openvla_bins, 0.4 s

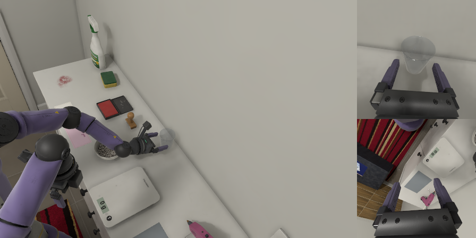R -281 181 694, -11 67 74, 20 -71 68, 68. L -78 92 1143, 73 -12 67, 57 65 -50, 68. Camera 971, 11 -67 -74

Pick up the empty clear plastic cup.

128 128 128 128 128 128 255 150 125 149 129 129 127 255
